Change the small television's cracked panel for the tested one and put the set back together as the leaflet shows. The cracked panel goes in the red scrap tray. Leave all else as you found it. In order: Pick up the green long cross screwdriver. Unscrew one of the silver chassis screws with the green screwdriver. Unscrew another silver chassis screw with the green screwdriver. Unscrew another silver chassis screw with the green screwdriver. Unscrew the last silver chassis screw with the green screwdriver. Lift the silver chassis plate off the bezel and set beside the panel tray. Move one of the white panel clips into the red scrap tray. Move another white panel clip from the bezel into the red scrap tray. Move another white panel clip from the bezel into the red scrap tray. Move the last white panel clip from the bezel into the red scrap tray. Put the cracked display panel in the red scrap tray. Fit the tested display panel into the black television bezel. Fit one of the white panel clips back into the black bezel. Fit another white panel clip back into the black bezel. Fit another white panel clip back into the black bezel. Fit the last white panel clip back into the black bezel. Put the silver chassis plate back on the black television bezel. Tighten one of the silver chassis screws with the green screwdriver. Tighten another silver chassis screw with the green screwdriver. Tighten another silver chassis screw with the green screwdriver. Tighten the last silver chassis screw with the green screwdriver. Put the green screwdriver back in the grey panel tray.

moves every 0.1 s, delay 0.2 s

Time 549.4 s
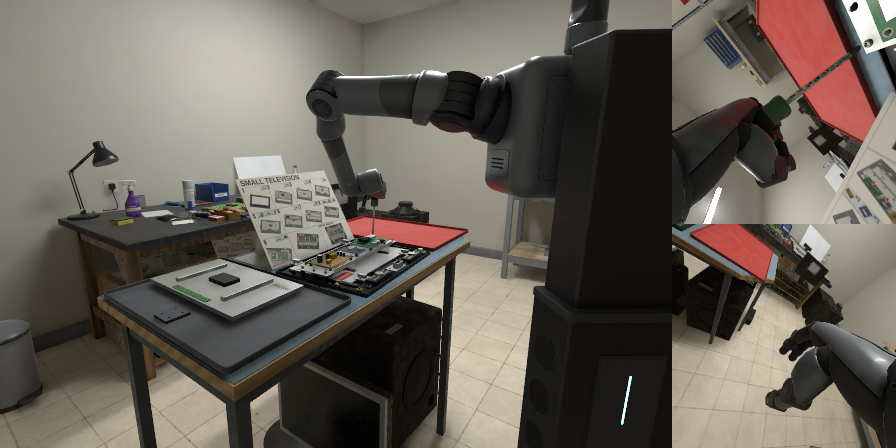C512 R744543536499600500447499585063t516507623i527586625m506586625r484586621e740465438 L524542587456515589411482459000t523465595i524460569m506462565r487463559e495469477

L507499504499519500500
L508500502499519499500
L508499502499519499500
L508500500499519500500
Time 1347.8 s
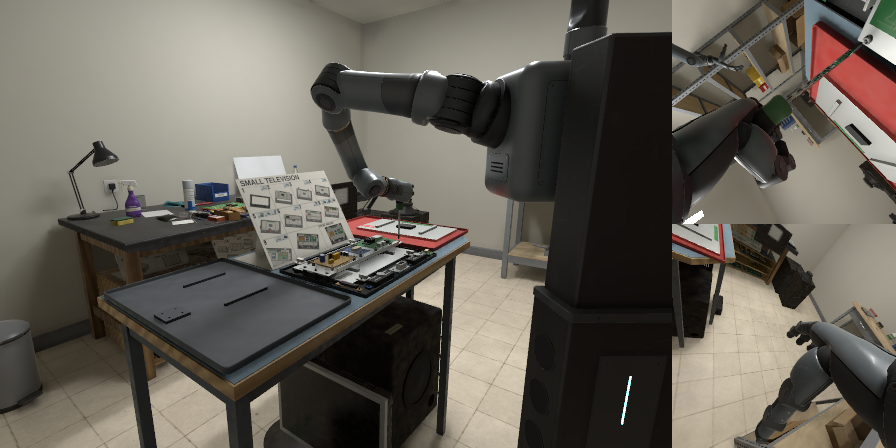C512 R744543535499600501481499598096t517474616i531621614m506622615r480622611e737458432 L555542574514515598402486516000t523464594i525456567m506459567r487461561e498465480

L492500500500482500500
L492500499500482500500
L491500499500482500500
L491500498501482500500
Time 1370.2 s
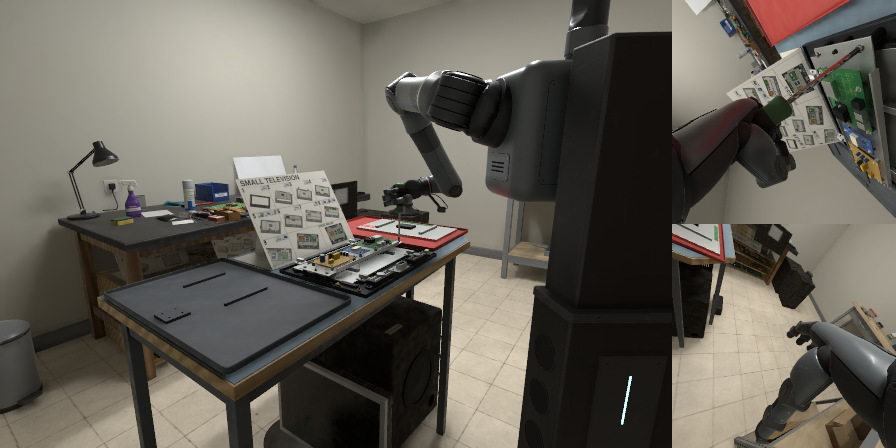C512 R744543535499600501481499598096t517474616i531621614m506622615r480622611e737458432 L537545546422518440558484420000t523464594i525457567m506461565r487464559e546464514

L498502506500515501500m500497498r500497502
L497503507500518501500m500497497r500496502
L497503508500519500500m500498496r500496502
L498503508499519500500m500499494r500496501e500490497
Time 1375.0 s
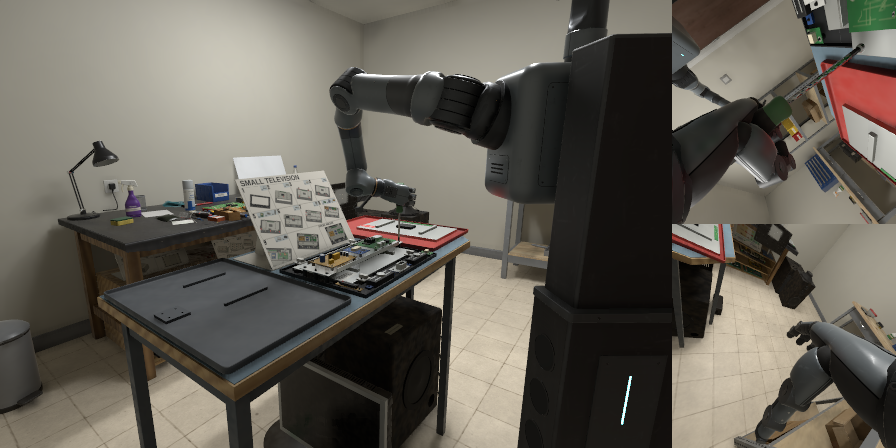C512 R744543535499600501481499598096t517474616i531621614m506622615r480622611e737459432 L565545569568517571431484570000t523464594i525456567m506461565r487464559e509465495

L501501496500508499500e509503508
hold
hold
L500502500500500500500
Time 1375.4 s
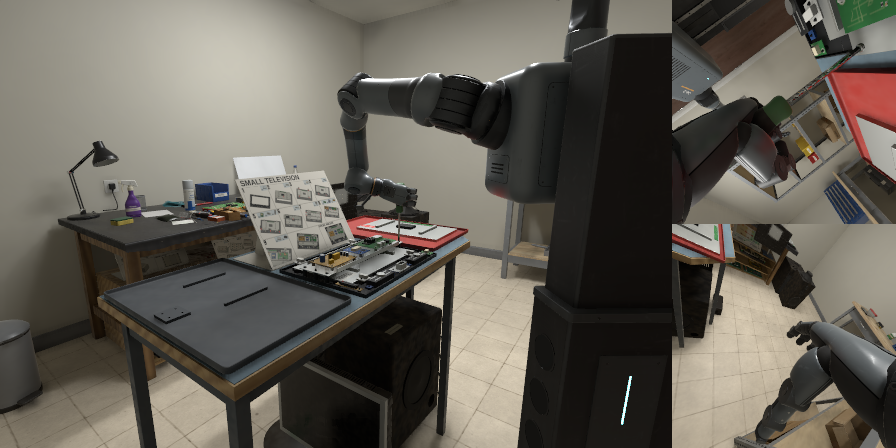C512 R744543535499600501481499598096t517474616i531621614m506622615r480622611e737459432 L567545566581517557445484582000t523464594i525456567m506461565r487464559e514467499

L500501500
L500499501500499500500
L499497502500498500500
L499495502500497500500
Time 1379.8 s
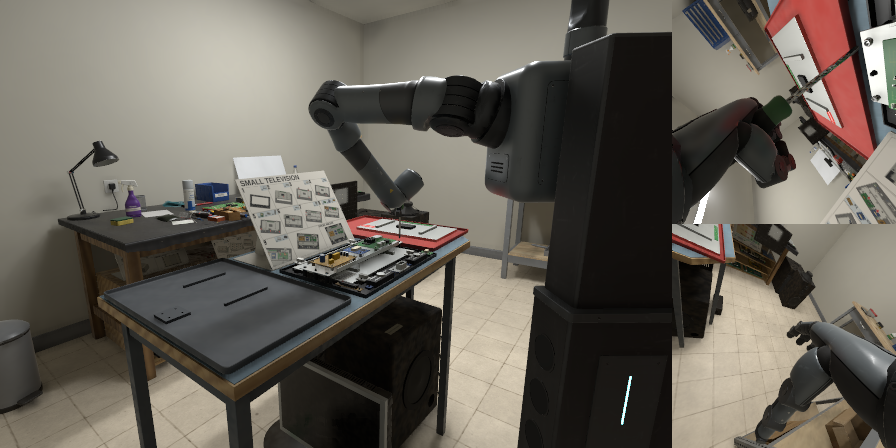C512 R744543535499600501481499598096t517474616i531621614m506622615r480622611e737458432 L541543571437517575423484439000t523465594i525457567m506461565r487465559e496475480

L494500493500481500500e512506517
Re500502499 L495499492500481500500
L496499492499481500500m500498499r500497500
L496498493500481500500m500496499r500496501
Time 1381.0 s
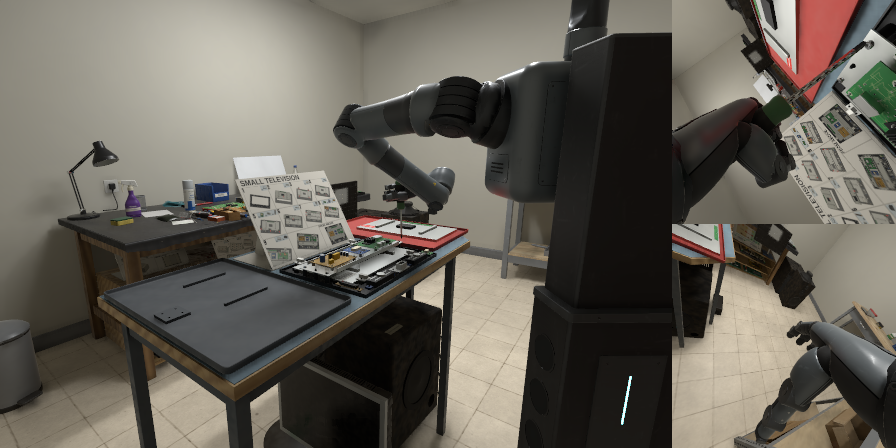C512 R744543535499600501481499598096t517474616i531621614m506622615r480622611e737458432 L534543559402517503494484401000t523464594i525456567m506459566r487462560e511487498

L500497490501481500500m500502493r500501496e536458523
L501497490500481500500m500500493r500498496e533469517
L501499491500481499500m500498494r500497498e530479513
L501499492500481499500e527485510
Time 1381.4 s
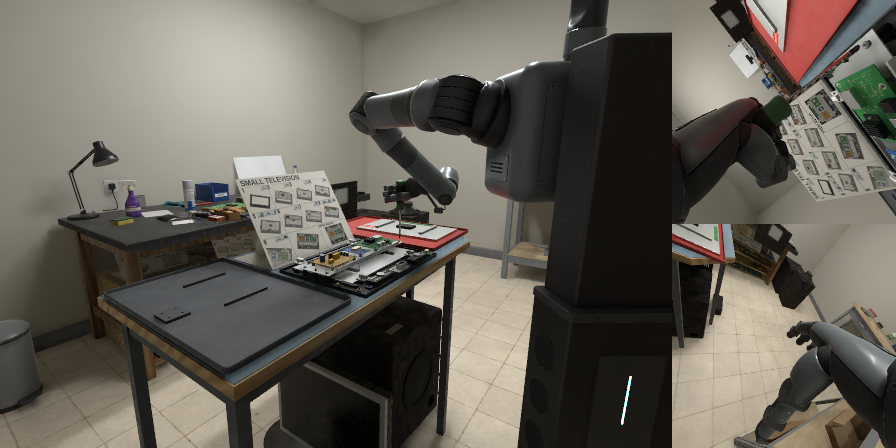C512 R744543536499600501481499598096t517474616i531621614m506622615r480622611e737458432 L535543553404517476521484404000t523465594i525457567m506461565r487465559e523475507

L502500492500481499500e525489508
Re500499501 L503501492500483499500m500498499r500498500e521493506
L504499494501485499500m500497499r500497500e517494505
L503499495501488499500m500496499r500496500e513496504
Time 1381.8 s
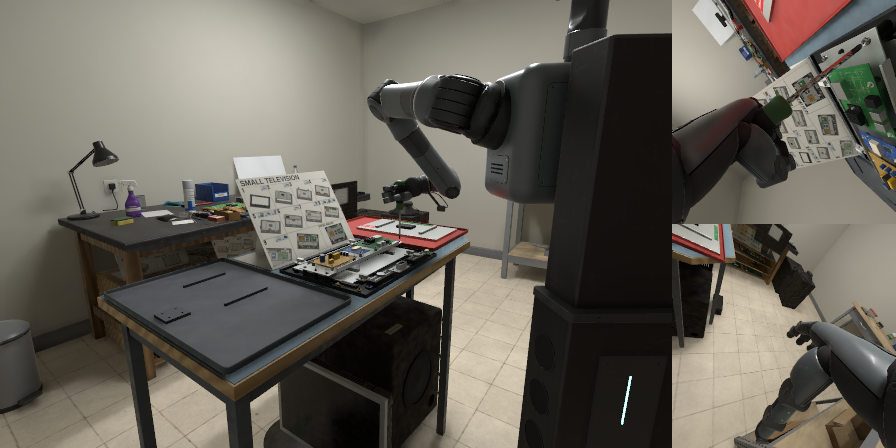C512 R744543535499600501481499598096t517474616i531621614m506622615r480622611e737459432 L536543548415516450547484414000t523465594i525457567m506461565r487464559e535469512

L503500497500492500500m500497497r500496500e510498502
L502500498500495500500m500498495r500496499e507499501
Lm500499493r500497498
hold
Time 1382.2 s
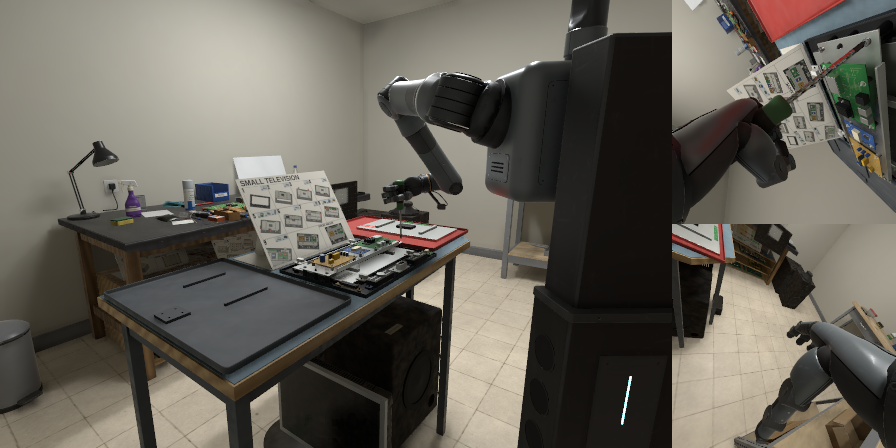C512 R744543536499600501481499598096t517474616i531621614m506622615r480622611e737458432 L538543545425517436562484423000t523464594i525456568m506458567r487462561e542467513

hold
Lm500502497r500501498
Lm500502496r500502497
L499501500m500503495
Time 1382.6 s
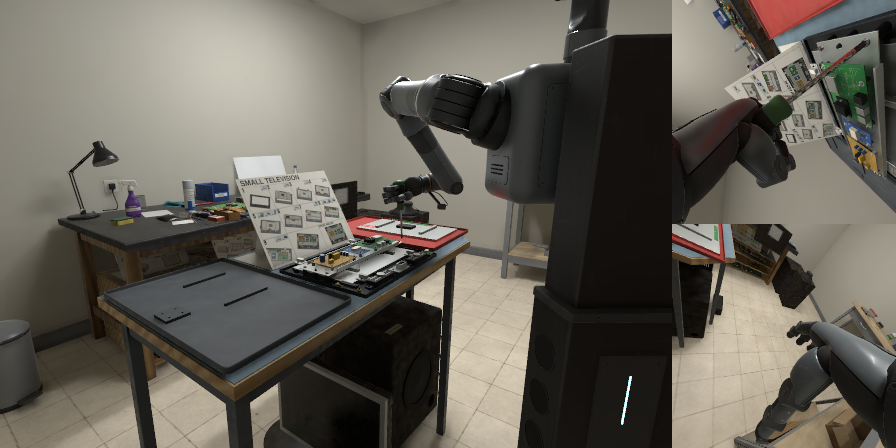C512 R744543535499600501481499598096t517474616i531621614m506622615r480622611e737459432 L538543545427517434564484425000t523464594i525456567m506459566r487462560e542467513

Lm500502494r500501496
Lm500501493r500499497
Lm500499493r500497497
hold
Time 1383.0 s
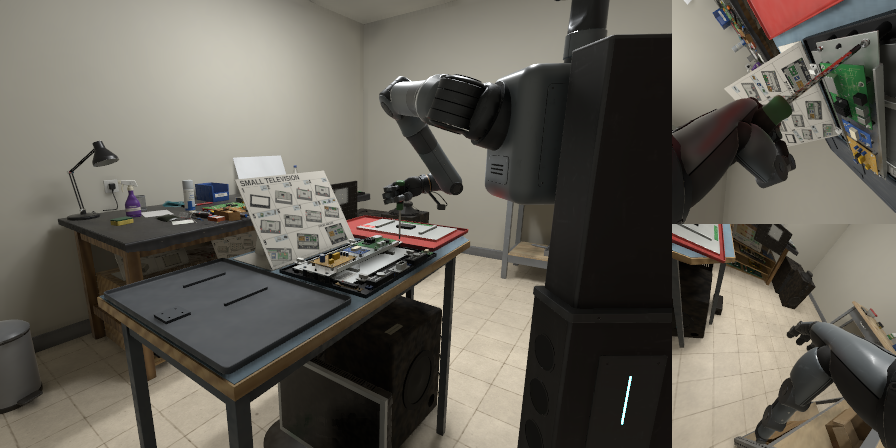C512 R744543536499600501481499598096t517474616i531621614m506622615r480622611e737459432 L538543545427517434564484425000t523464594i525457567m506461566r487464559e542467514

hold
L499501500m500498499r500498500
L499502500500500501500m500497499r500497501e507499502
L500503500m500496499r500496501e510497502
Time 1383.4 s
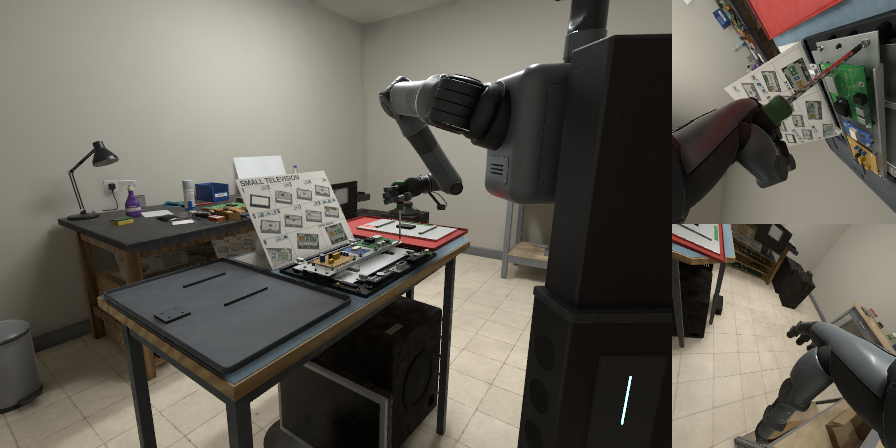C512 R744543535499600501481499598096t517474616i531621614m506622615r480622611e737459432 L538543545427517434564484425000t523465594i525457567m506461565r487464559e542467513

L501502500m500497498r500496500e509497502
L500502500m500498496r500496499
L500502501m500499494r500497497
L500502500
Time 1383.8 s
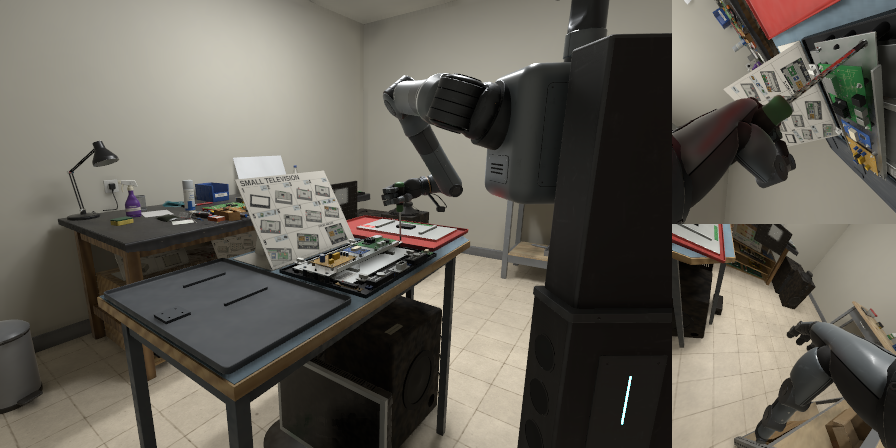C512 R744543536499600501481499598096t517474616i531621614m506622615r480622611e737458432 L538544545426516434564485425000t523464594i525456568m506458567r487462561e545466514

hold
Lm500502497r500502498
Lm500503496r500502497
Lm500503494r500502496
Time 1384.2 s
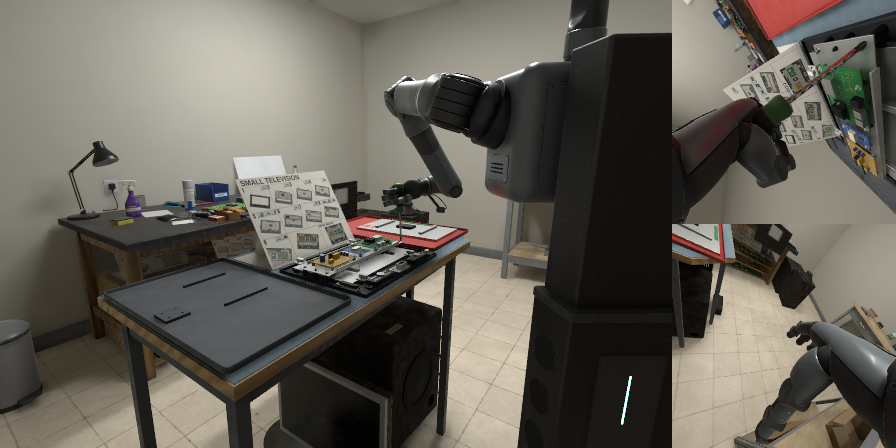C512 R744543536499600501481499598096t517474616i531621614m506622615r480622611e737458432 L538545545426516434564485425000t523464594i525456567m506458566r487462560e546467514

Lm500502494
L499498500m500500493r500500496
L499496500m500499493r500498497
L497496500
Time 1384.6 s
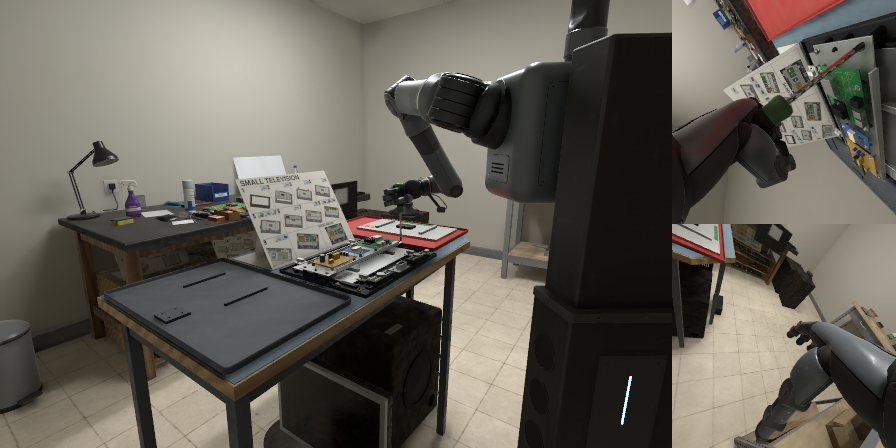C512 R744543535499600501481499598096t517474616i531621614m506622615r480622611e737458432 L538545545426516434564484425000t523465594i525457567m506461565r487464559e546467514

L494498500
L494500500
L497502500
L500504500
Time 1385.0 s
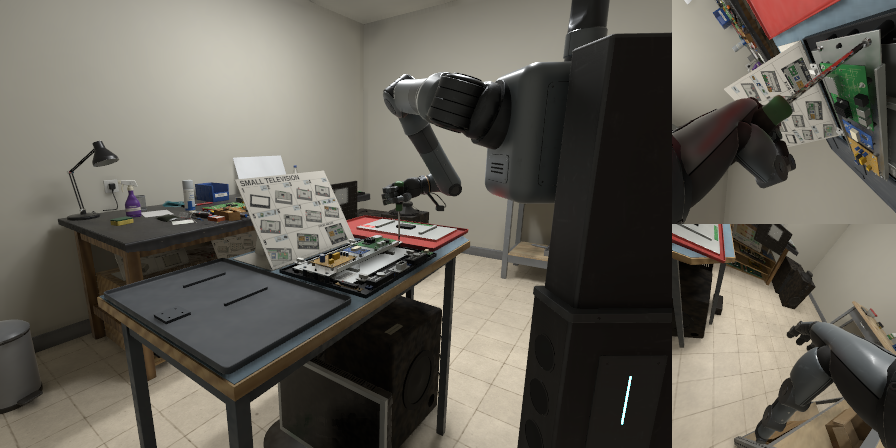C512 R744543535499600501481499598096t517474616i531621614m506622615r480622611e737458432 L537544546426516434564484425000t523465594i525457567m506461565r487464559e545466514

L501504500
L501504499
L500504500m500498499r500498501
Lm500496499r500496501
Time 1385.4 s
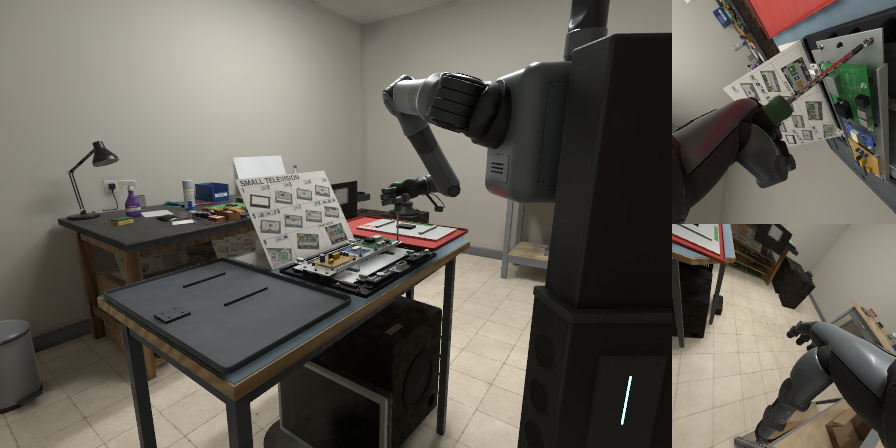C512 R744543535499600501481499598096t517474616i531621614m506622615r480622611e737458432 L536544546426516434564485425000t523465594i525457567m506461565r487464559e544466514

Lr500495501
Lm500496498
Lm500498496r500496500
Lm500499494r500496499
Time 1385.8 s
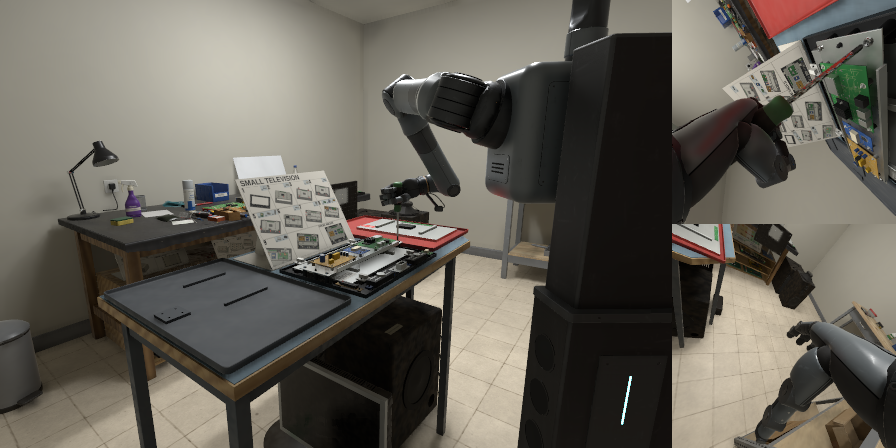C512 R744543535499600501481499598096t517474616i531621614m506622615r480622611e737458432 L536544545427517434564485425000t523464594i525456568m506459567r487462560e544466514

hold
L501502501
L501498500m500502496r500501498
L502496500m500503495r500502497
L503496500m500504494r500503496
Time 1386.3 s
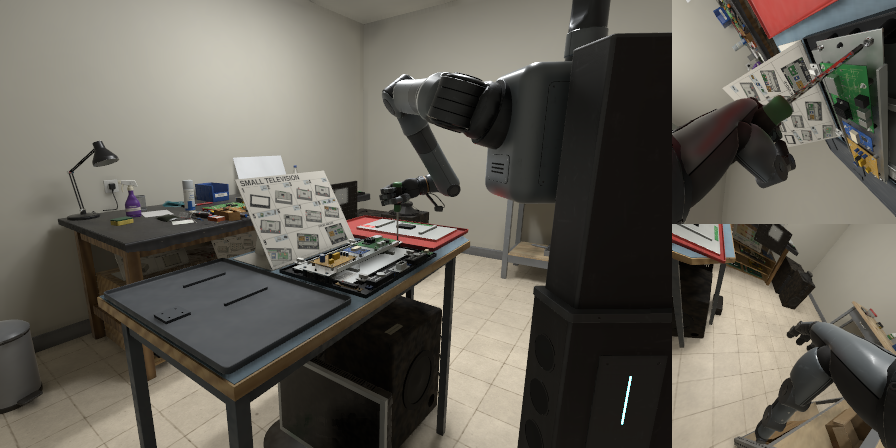C512 R744543535499600501481499598096t517474616i531621614m506622615r480622611e737458432 L536544545427517434564485425000t523464594i525455568m506458567r487462560e544466514

L503499499m500502494r500501496
L502501499m500501493r500499496
L500503499m500499494r500497497
L499504500
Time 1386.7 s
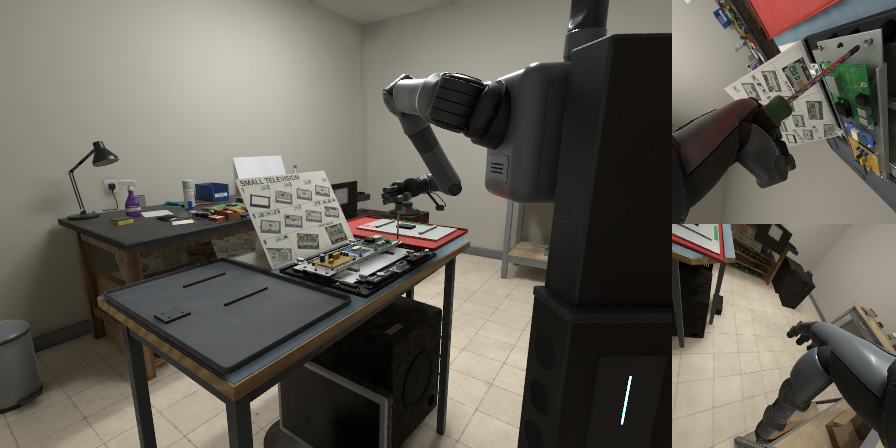C512 R744543535499600501481499598096t517474616i531621614m506622615r480622611e737458432 L537543545426516434564485425000t523464594i525457567m506461565r487465559e545466514

L499503500
Lm500498499r500498500
Lm500497499r500497501
Lm500496499r500495501
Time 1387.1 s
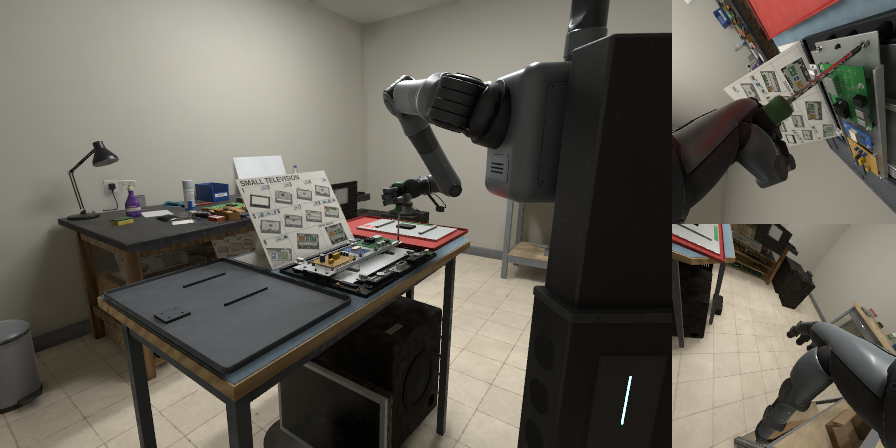C512 R744543535499600501481499598096t517474616i531621614m506622615r480622611e737458432 L537544545426516434564485425000t523465594i525457567m506461565r487464559e545466514

L500502501m500497497
Lm500498495r500496500
L500499500m500499494r500497499
L501498500
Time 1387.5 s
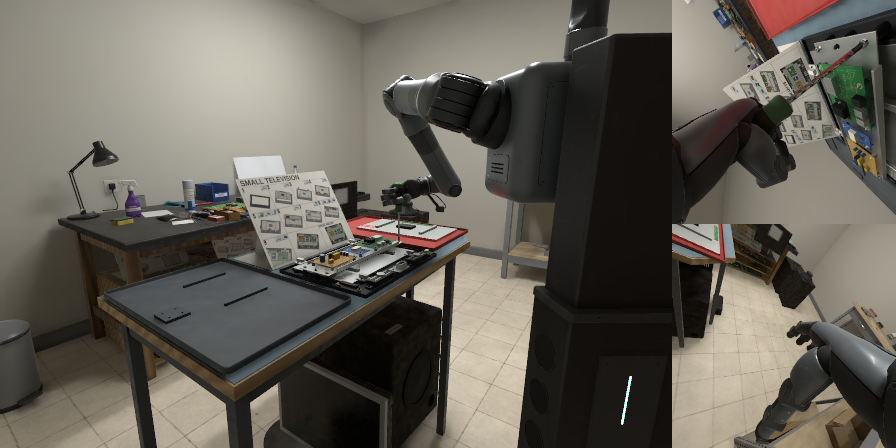C512 R744543535499600501481499598096t517474616i531621614m506622615r480622611e737458432 L537545545426516434564485425000t523464594i525456568m506458567r487462561e545467514

L501497500
L502498500
L502499499
L501500499
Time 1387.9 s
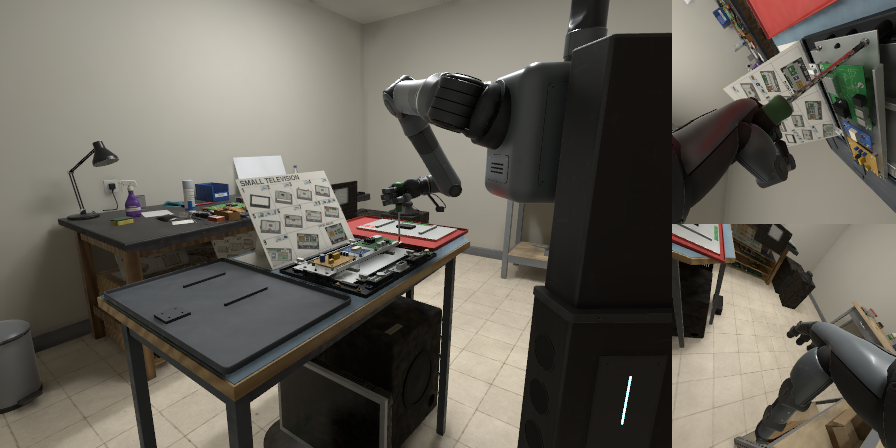C512 R744543536499600501481499598096t517474616i531621614m506622615r480622611e737458432 L537544545426516434564485425000t523464594i525456568m506458567r487462561e545466514

L500501499
L499503499
L499503500
L500502501
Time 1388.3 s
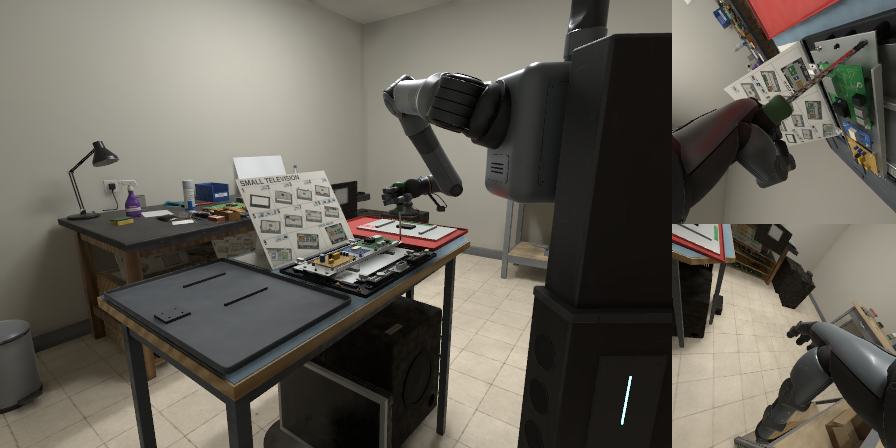C512 R744543535499600501481499598096t517474616i531621614m506622615r480622611e737458432 L538544545426516434564485425000t523464594i525456568m506458567r487462561e545466514

hold
L500501500
hold
hold
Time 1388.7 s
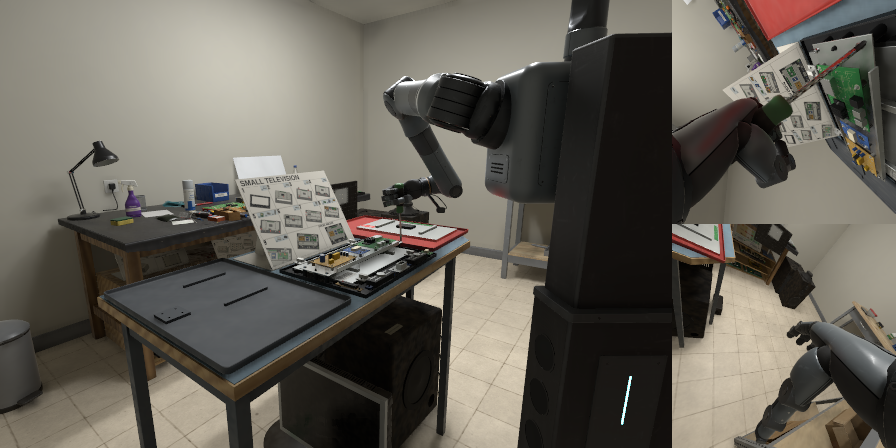C512 R744543535499600501481499598096t517474616i531621614m506622615r480622611e737458432 L538545545426516434564484425000t523464594i525456567m506458567r487461561e545467514

L504497499501499503500
L507495499501499506500e513501503
L506495499m500501498r500501498
L502496499m500502496r500502497
L500497499m500503494r500503496
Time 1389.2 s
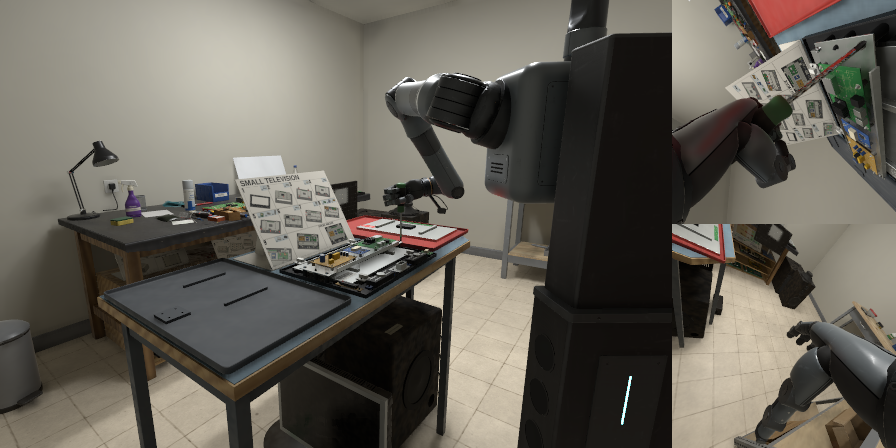C512 R744543535499600501481499598096t517474616i531621614m506622615r480622611e737458432 L539544545426514434565488425000t523465594i525456567m506458567r487461561e548467515

L499496500r500502495
Lm500501493r500500495e504496500
L499499500m500499493r500497496
L498499500e506495500
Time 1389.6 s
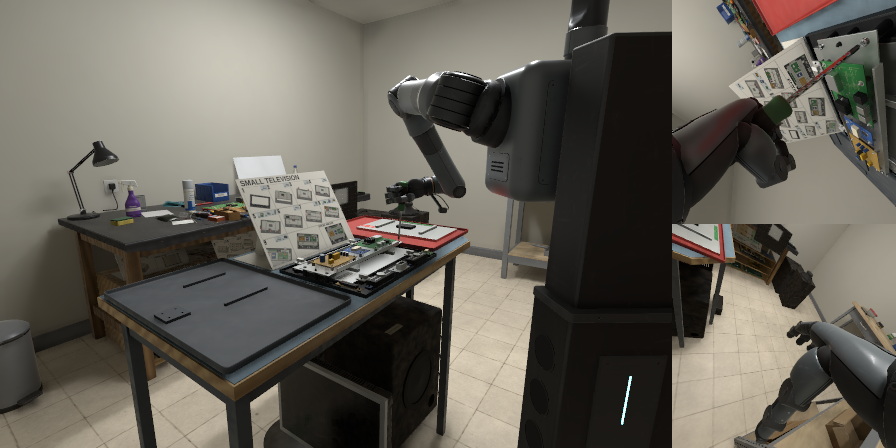C512 R744543535499600501481499598096t517474616i531621614m506622615r480622611e737458432 L540543545426513434565489425000t523465594i525457567m506461566r487465559e548466515

L497499501e507495500
L496500501500500500500e504497500
hold
L498500500
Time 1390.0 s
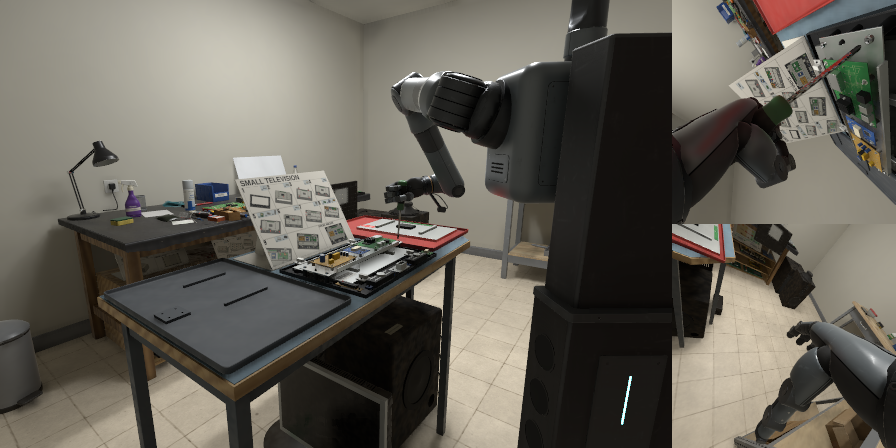C512 R744543535499600501481499598096t517474616i531621614m506622615r480622611e737458432 L539542545426513434565489425000t523465594i525457567m506461565r487464559e550464515

L498500500
hold
Lm500499499r500498501
Lm500497499r500496501
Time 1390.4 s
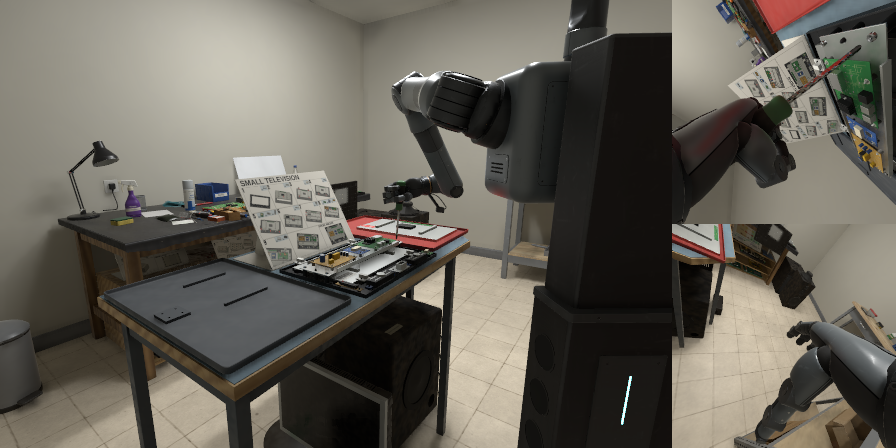C512 R744543536499600501481499598096t517474616i531621614m506622615r480622611e737458432 L538542545426512434565488425000t523465594i525457567m506461565r487464559e550464515

Lm500496499r500495502
Lm500497497r500495501
L497502501500500497500m500498495r500496500
L495503502499500494500m500500493r500497498
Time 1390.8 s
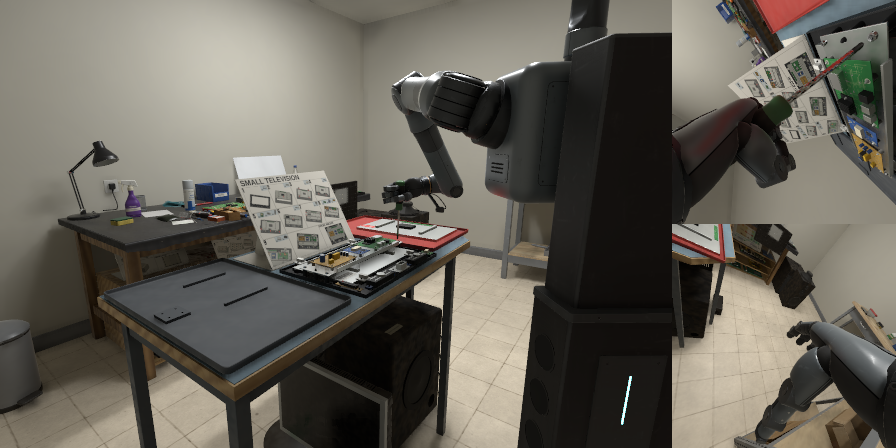C512 R744543535499600501481499598096t517474616i531621614m506622615r480622611e737458432 L538542545426512434565488425000t523465594i525456568m506459567r487462561e550464515

L496502501
L499500500
L502500499m500502497r500502497
L504500499m500502496r500503496
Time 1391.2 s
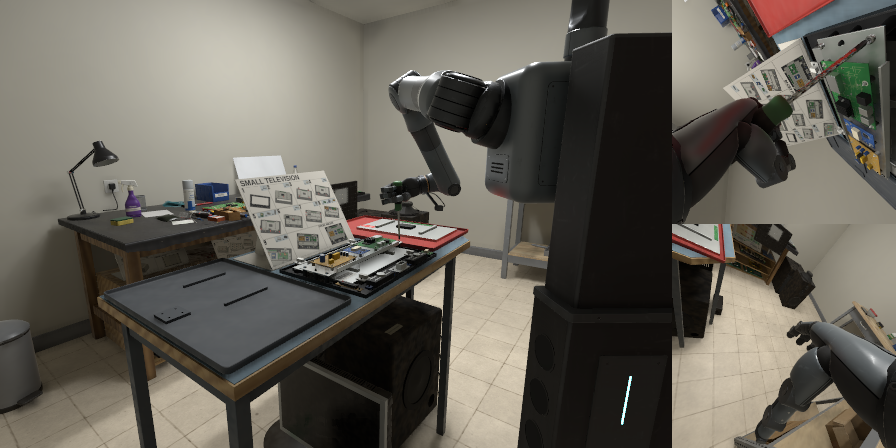C512 R744543535499600501481499598096t517474616i531621614m506622615r480622611e737458432 L537543546427515433565484425000t523464594i525456567m506459567r487461561e548463514

Lm500503494r500503495
L502500499m500502493r500501494
Lm500500493r500498495
Lm500499493r500497497
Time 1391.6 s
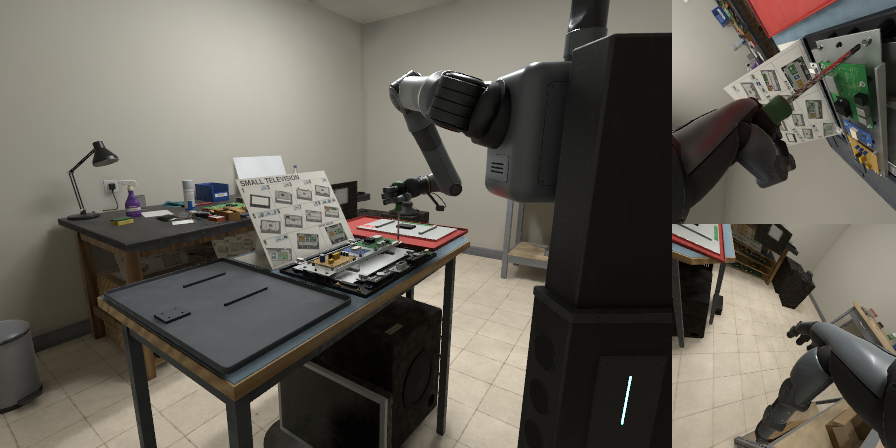C512 R744543536499600501481499598096t517474616i531621614m506622615r480622611e737458432 L538543545427515434565484425000t523465594i525457567m506460566r487464559e549463514

hold
hold
hold
L500499500501500499500
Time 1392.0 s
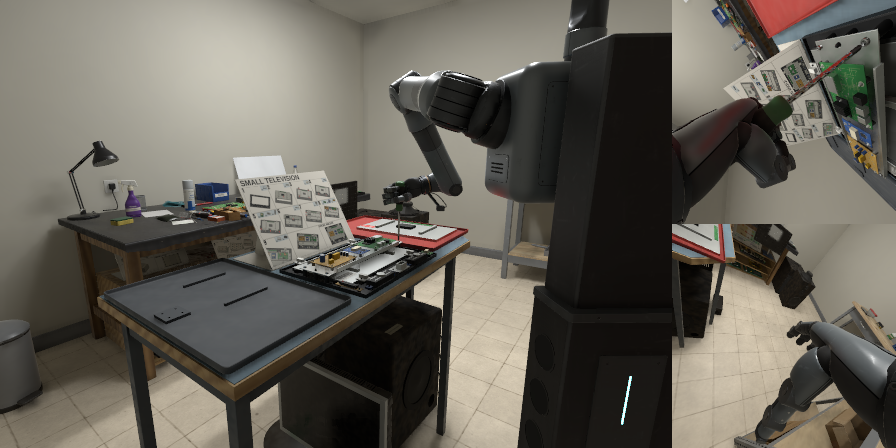C512 R744543535499600501481499598096t517474616i531621614m506622615r480622611e737458432 L538544545427515434565484425000t523465594i525457567m506461565r487464559e549463514

hold
L501499499
hold
L501500500
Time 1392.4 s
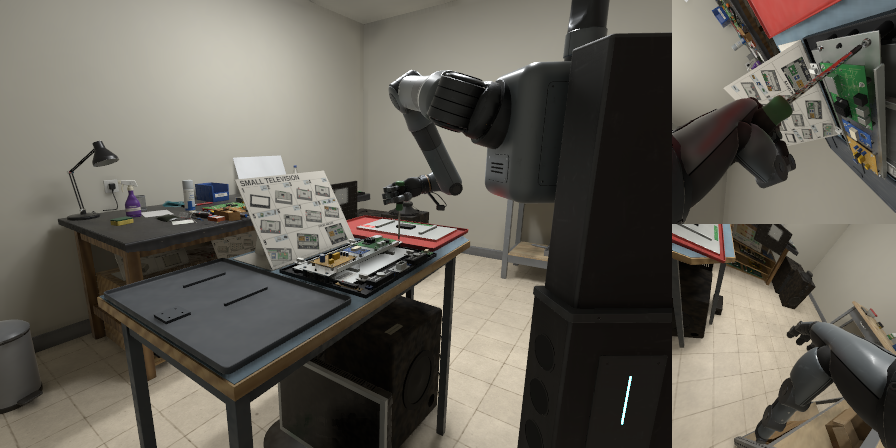C512 R744543535499600501481499598096t517474616i531621614m506622615r480622611e737458432 L538543545427516434564485425000t523465594i525457567m506461565r487464559e548463514

hold
hold
L500500500
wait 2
L500500500
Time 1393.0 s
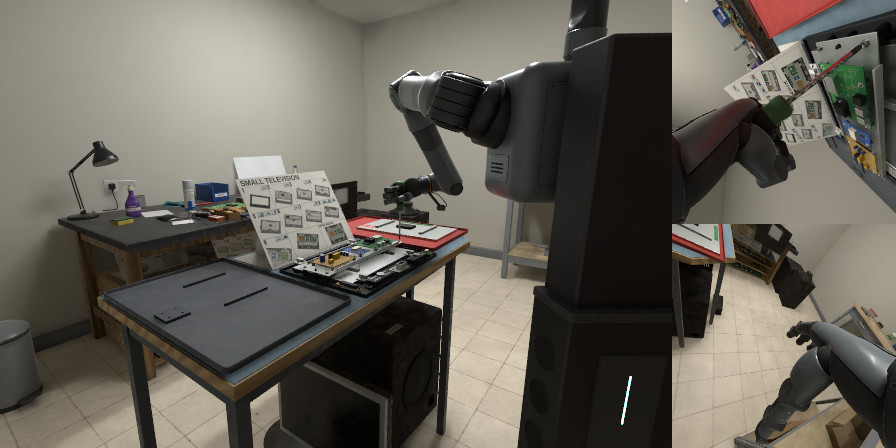C512 R744543535499600501481499598096t517474616i531621614m506622615r480622611e737458432 L538544545427516434564485425000t523465594i525457567m506461565r487464559e549463514

L500501500500500501500
L499502500
L499502500
hold
L500502500
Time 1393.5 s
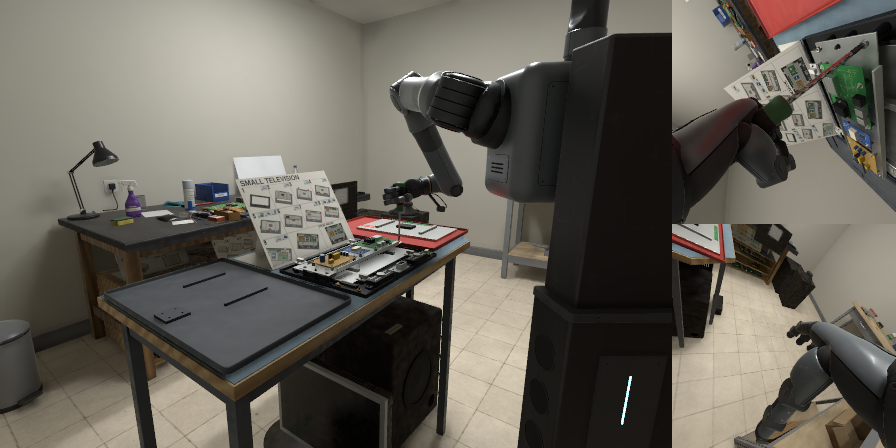C512 R744543535499600501481499598096t517474616i531621614m506622615r480622611e737458432 L538544545427516434565485425000t523465594i525457567m506461565r487464559e549464514

hold
L500502499m500498499r500498501
L500502500m500497499r500496501
L500503500m500496499r500495502
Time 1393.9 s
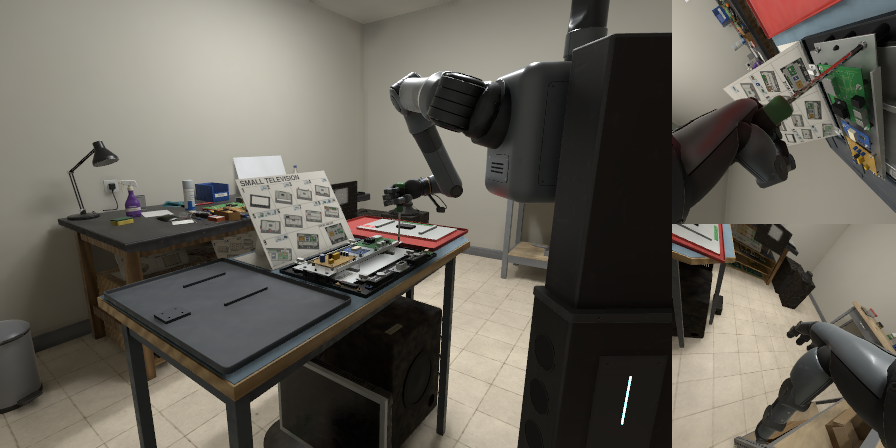C512 R744543535499600501481499598096t517474616i531621614m506622615r480622611e737458432 L538545545427516434565485425000t523465594i525457567m506461565r487464559e549464515

Lr500494502
Lm500498496
Lm500499494r500496500
hold
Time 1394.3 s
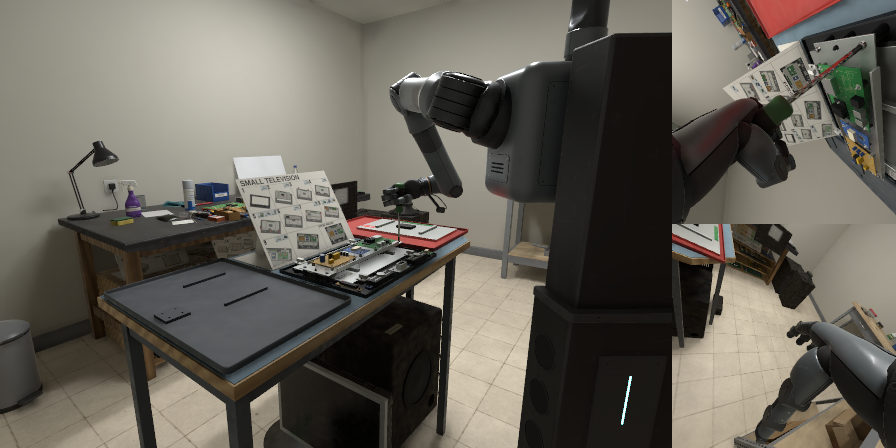C512 R744543535499600501481499598096t517474616i531621614m506622615r480622611e737458432 L538545545427516434565485425000t523464594i525455568m506458567r487462561e549465515

hold
L501501501500501500500m500503496r500502497
L501500501500502501500m500504494r500503496
L500500501500503501500r500503496
L499500501500505501500m500502493r500502495
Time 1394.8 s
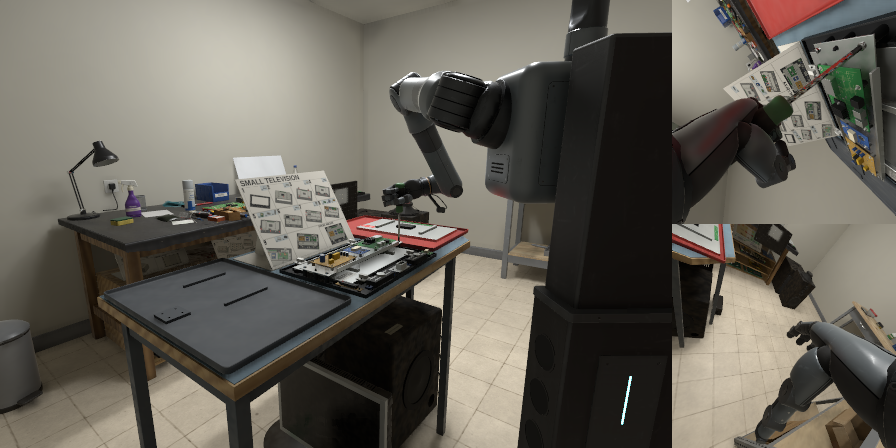C512 R744543535499600501481499598096t517474616i531621614m506622615r480622611e737458432 L538545545426516434564486425000t523465594i525456568m506459567r487462560e549464514

L497500502500507501500m500500493r500500495
L496500503500508500500m500498494r500497496
L497500504500510500500
L498500505500512501500
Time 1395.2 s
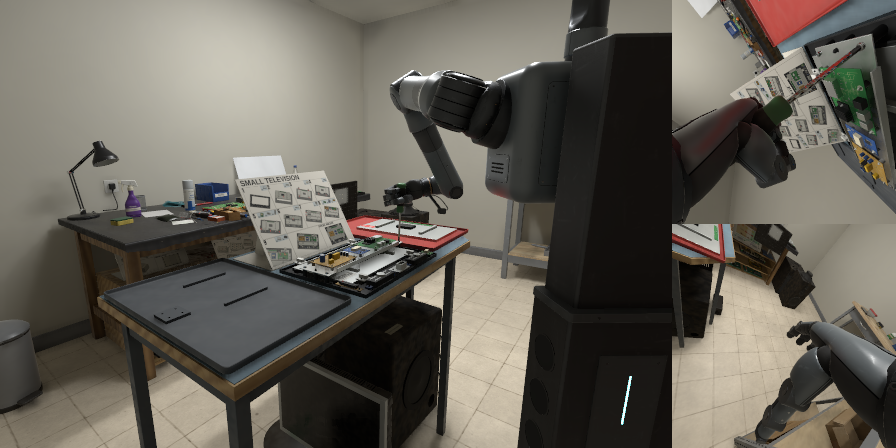C512 R744543535499600501481499598096t517474616i531621614m506622615r480622611e737458432 L538545546421516441557486419000t523465594i525457567m506462565r487465559e549463514

L498500506500514501500
L498500507500517500500
L497501509500519500500e500488497
L496501509500519500500m500498499r500497501e498489496
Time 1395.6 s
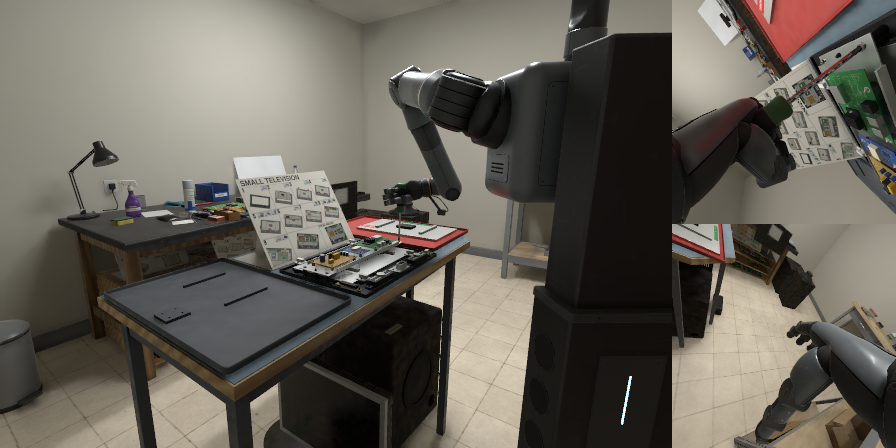C512 R744543535499600501481499598096t517474616i531621614m506622615r480622611e737458432 L536545549411515458540486410000t523465594i525457567m506461565r487464559e548460513

L497501509500519500500m500496499r500495501e487496496
L498502509500518500500r500495502e477502495
L498502509500518500500m500497497r500495501e473506495
L499503509500519500500m500498495e472507493
